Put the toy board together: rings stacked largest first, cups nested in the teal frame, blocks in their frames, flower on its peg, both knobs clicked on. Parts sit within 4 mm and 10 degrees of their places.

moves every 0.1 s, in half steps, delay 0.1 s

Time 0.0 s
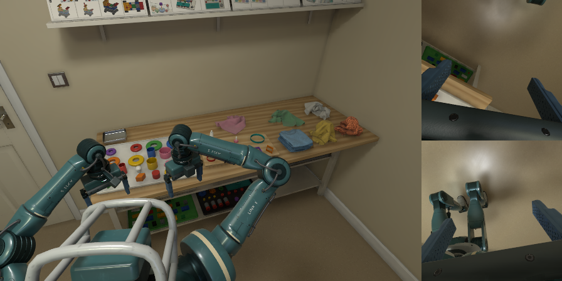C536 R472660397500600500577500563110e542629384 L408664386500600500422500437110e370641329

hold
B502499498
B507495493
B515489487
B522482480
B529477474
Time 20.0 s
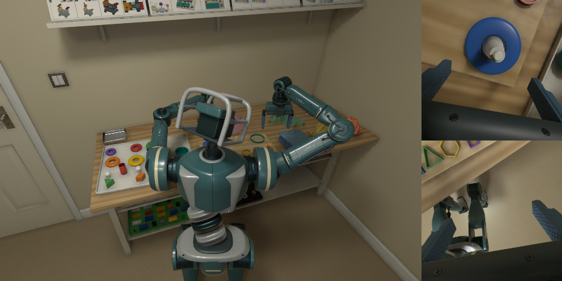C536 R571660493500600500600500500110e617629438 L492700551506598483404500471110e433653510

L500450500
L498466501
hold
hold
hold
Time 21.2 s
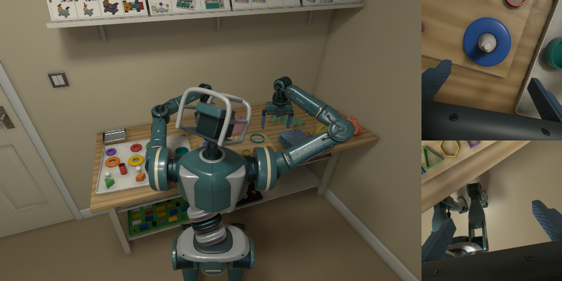C536 R571660493500600500600500500110e617629438 L486693551505598483404500472110e428650508

L426508503500508500500
L418506501500508500500
L409506498500508500500
L409506498500508500500
L409506501500508500500
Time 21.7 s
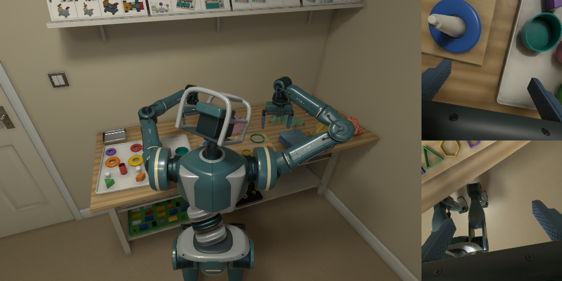C536 R571660493500600500600500500110e617629438 L465695551505598483402501479110e410652504

L409506506498508501500
L412504506498508501500e455502477
L412504504501508502500
L412504499501508502500
L412504499500508500500
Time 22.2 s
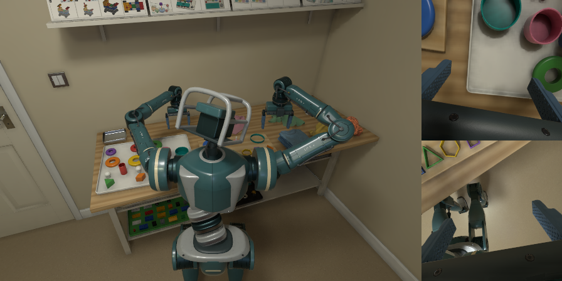C536 R571660493500600500600500500110e617629438 L441696551503599483401501487110e397653498

L412504504500508500500
L409504506500508500500
L409508506498508501500
L413520505499510503500
L422534508501510502500
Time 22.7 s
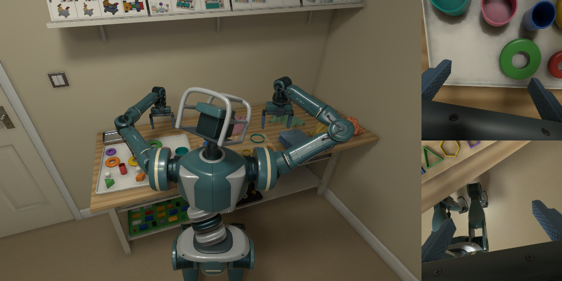C536 R571660493500600500600500500110e617629438 L417698552502598482400501494110e388656492

L438550505e479516487
L456562500500502500500
L476562498
L489556497
L496542500
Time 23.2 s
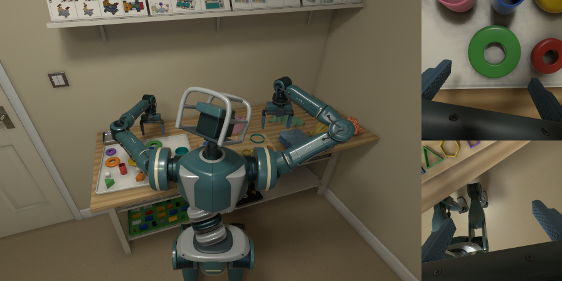C536 R571660493500600500600500500110e617629438 L404712552501598482400501498110e384662489

L496530500
L497516502
hold
hold
hold
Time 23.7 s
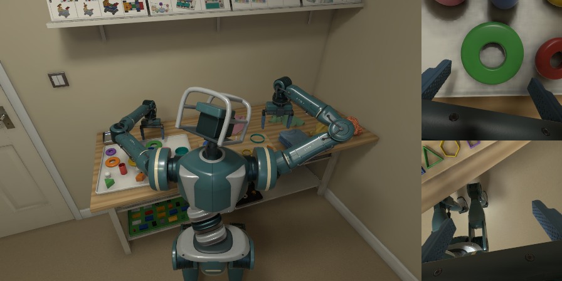C536 R571660493500600500600500500110e617629438 L403718553501598483400500498110e384664489

L502506499
L503516498
L502522496
L502524496
L501528497
L499528498
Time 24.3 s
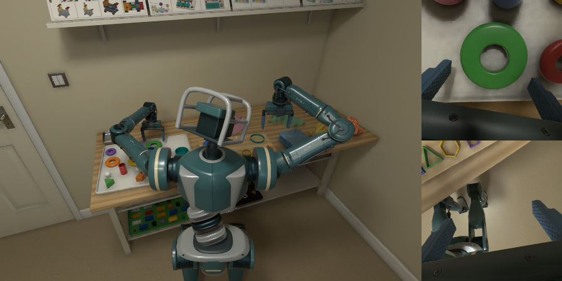C536 R571660493500600500600500500110e617629438 L404723552501598483400500498110e383666489

L499524498
L499520498
L500512500
L500504500
hold
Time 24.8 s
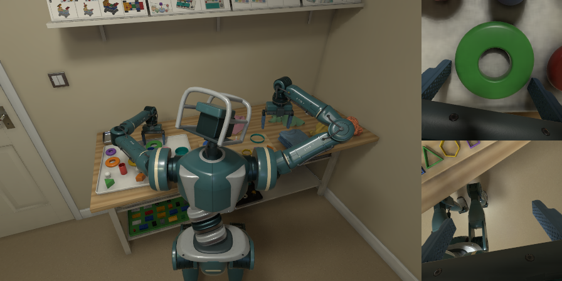C536 R571660493500600500600500500110e617629438 L404728552501598482400500498110e383668489

L500500500500500500494
hold
L500500500500500500494
L500500500500500500494
L500500500500500500494
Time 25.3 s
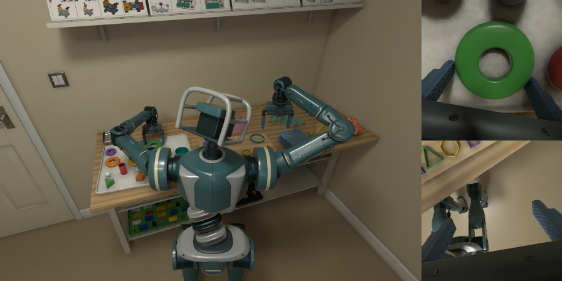C536 R571660493500600500600500500110e617629438 L404728551501598483400500498099e383668489

hold
L500500500500500500494
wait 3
L500490500
L500480500
L500466500
L499454498
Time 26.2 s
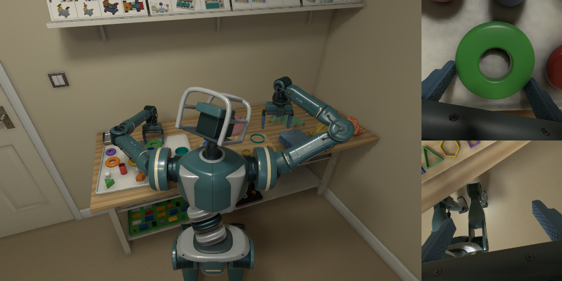C536 R571660493500600500600500500110e617629438 L404725552501598483400500498097e383666489

L499440498
L500430500
L504422500e510464501
L508416498
L520418498
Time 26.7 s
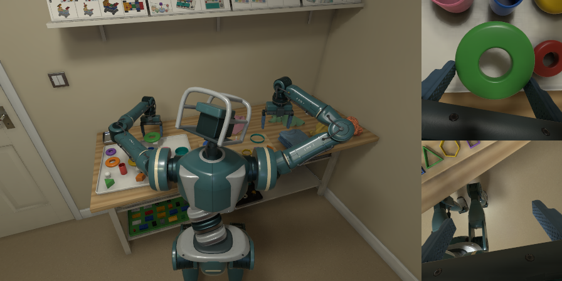C536 R571661493500600500600500500110e616629438 L404707551501599483400500498097e384658488

L532424500
L555440499
L574458497
L586482497
L591498499
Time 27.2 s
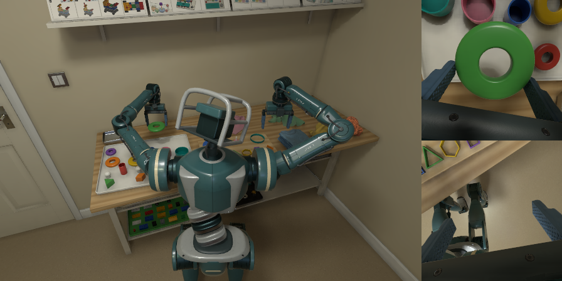C536 R571660493500600500600500500110e616629438 L418691551500598483400500498097e391652493

L592504496e533490522
L591502494
L590498497
L590498500
L590496500
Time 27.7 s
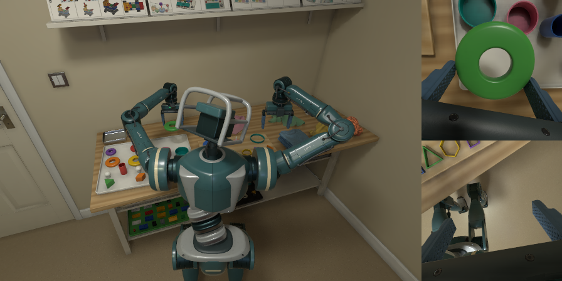C536 R571660493500600500600500500110e617629438 L442691550500598482400500498097e402650500

L590496497
L593498493
L593498493e561490518
L591496494
L587494495
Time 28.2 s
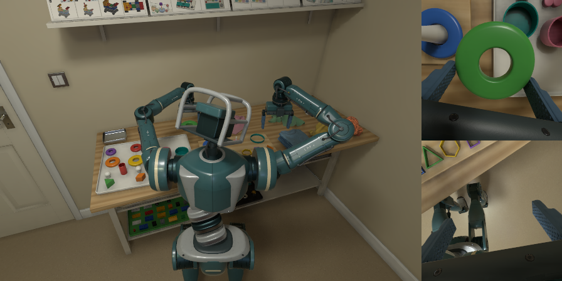C536 R571660493500600500600500500110e616629438 L467690550500598482400500498097e418649506

L587498495
L584502494
L582508495
L574514497
L549530497
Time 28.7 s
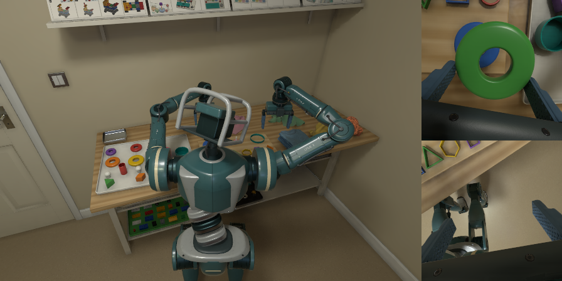C536 R571660493500600500600500500110e616629438 L489691548501598482400500498097e436649509

L523544496
L506550499
L500546500
L500544500
L498544501e495514503
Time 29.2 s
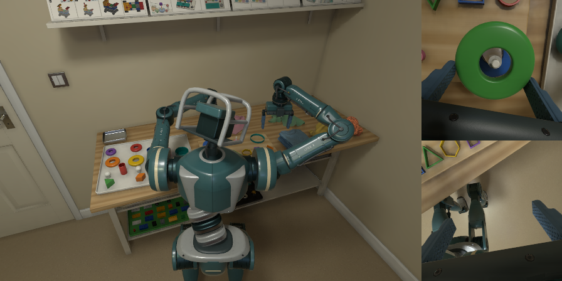C536 R571660493500600500600500500110e616629438 L494702548501598482400500498097e436655510

L498538501
L498526501
L500514500
L500504500
hold
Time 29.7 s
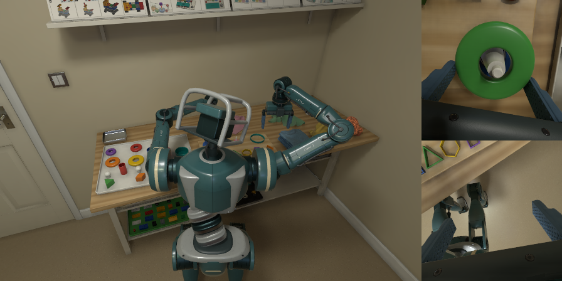C536 R571660493500600500600500500110e616629438 L494710548501598482400500498097e435657511

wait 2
L500508500
L502516499
L503526498
L503530498
L502532499
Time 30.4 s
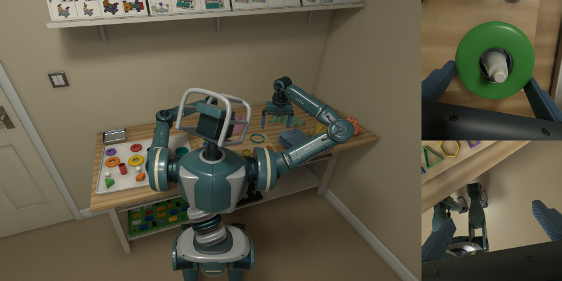C536 R571660493500600500600500500110e616629438 L494713548501598482400500498097e435659511

L499530498
L499522498
L500514500
L500510500
L500510500
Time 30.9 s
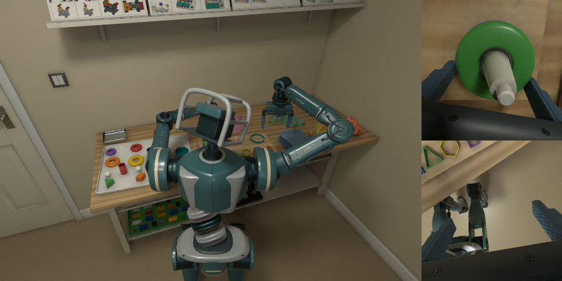C536 R571660493500600500600500500110e616629438 L494720548501598483400500498097e435662511

hold
L500502500
hold
hold
L500500500500500500514
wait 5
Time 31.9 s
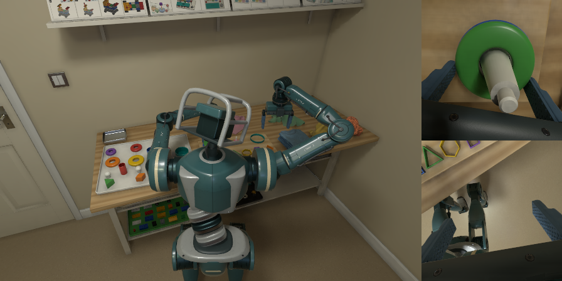C536 R571660493500600500600500500110e616629438 L494721548501598482400500498099e435663512

hold
hold
L500494500
L500486500
L500472500
